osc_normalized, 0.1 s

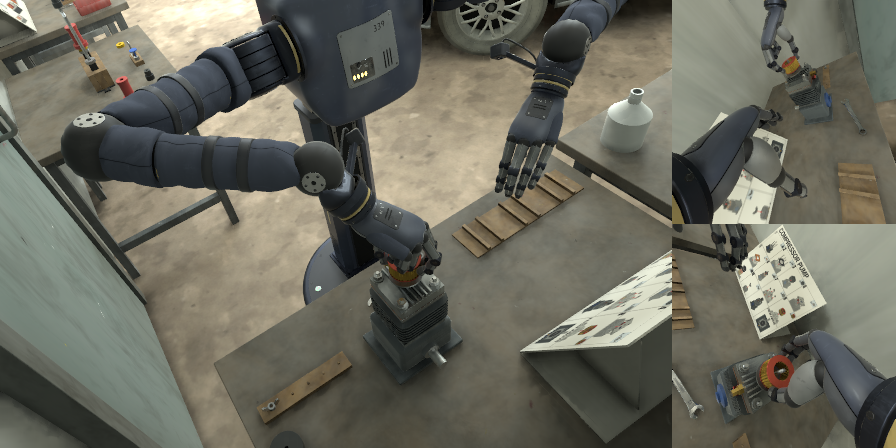R 491 -200 259, 0 0 -100, 77 64 0, 45, tips 15 14 125, 24 75 125, 6 74 125, -10 43 56, -22 42 51. L 440 75 248, 3 -19 -98, -47 87 -18, 96, tips 15 14 122, 21 -109 123, 4 -109 124, -13 -109 121, -28 -107 100. Base. Camera 896 -456 894, -63 25 -74, 52 84 -16

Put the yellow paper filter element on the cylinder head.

[-0.004, 0.003, -0.005, 0.000, 0.000, 0.000, 0.36, 0.000, 0.000, 0.000, 0.000, 0.000, 0.000, 0.000, 0.000, 0.000, 0.000, 0.000, 0.000, 0.000, 0.000, 0.000, 0.000, 0.000, 0.000, 0.000, 0.000, 0.000, -1.00, 0.000, 0.000, 0.000, 0.000, 0.000, 0.000, 0.000, 0.000, 0.000, 0.000, 0.000, 0.000, 0.000, 0.000, 0.000, 0.000, 0.000, 0.000]
